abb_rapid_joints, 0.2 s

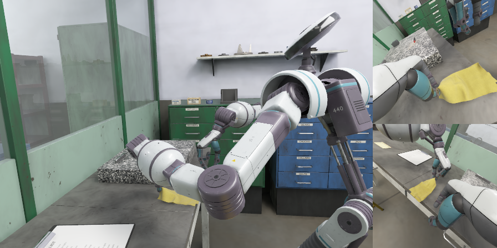R joints 98 6 -90 116 -122 65 -127, 400 320 959, -22 3 -97, 45 89 -7, 17, tips 22 32 153, 23 84 155, 9 55 93. L joints -7 60 34 108 95 -75 -44, 469 562 896, -7 -7 -100, -72 69 1, 0, tips 22 -43 154, 25 -62 154, 9 -56 78. Torso joints 473. Camera -533 1104 1401, 80 -56 -19, -58 -81 -4
T_ROB_R: MoveAbsJ [98.1,6.3,-89.9,115.7,-122.2,64.9,-126.8], vmax, fine, tool0;
T_ROB_R: g_MoveTo 17.3;
T_ROB_R: Set_thumb [21.7,31.7,153.2];
T_ROB_R: Set_index [22.6,84.2,154.8];
T_ROB_R: Set_middle [8.8,54.6,92.8];
T_ROB_L: MoveAbsJ [-6.6,60.2,34.3,107.5,95.0,-74.6,-44.2], vmax, fine, tool0;
T_ROB_L: g_MoveTo 0.0;
T_ROB_L: Set_thumb [21.8,-42.5,153.8];
T_ROB_L: Set_index [25.4,-61.9,154.2];
T_ROB_L: Set_middle [8.6,-56.3,78.2];
Set_torso [472.9];

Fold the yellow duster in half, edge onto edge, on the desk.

T_ROB_R: MoveAbsJ [98.1,6.3,-89.9,115.8,-122.1,64.8,-126.8], vmax, fine, tool0;
T_ROB_R: g_MoveTo 17.6;
T_ROB_R: Set_thumb [21.7,31.8,153.2];
T_ROB_R: Set_index [22.5,83.9,154.8];
T_ROB_R: Set_middle [8.8,54.7,92.9];
T_ROB_L: MoveAbsJ [-2.6,62.0,28.9,101.9,95.7,-72.5,-47.7], vmax, fine, tool0;
T_ROB_L: g_MoveTo 0.4;
T_ROB_L: Set_thumb [22.9,-57.5,149.6];
T_ROB_L: Set_index [27.4,-50.0,150.0];
T_ROB_L: Set_middle [8.7,-56.4,78.2];
